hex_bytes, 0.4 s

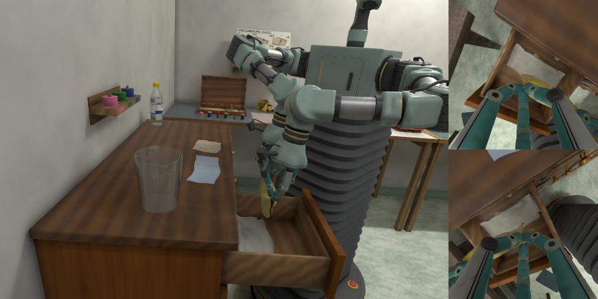R 157 348 771, -15 99 1, 85 13 51, 4, tips 0 -11 147, 7 4 147, -9 6 148. L 159 347 630, -15 99 0, -86 -14 48, 0, tips 0 10 147, 7 -5 148, -3 -1 146. Base. Camera 565, 3 35 94, 100 -7 0

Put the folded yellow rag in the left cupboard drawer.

80A7FDBA48BF876803FFF8008008008008008008008008007FC802BA874985C807FFF800800800800800800800800800800800800
